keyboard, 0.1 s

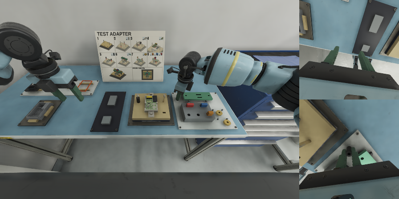R 164 422 376, 0 100 0, 49 0 87, 16. L -314 304 264, 0 100 0, 100 0 1, 62. Base. Head 0 50. Camera 1306, 0 77 64, 100 0 0

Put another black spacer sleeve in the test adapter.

R> r4 x15
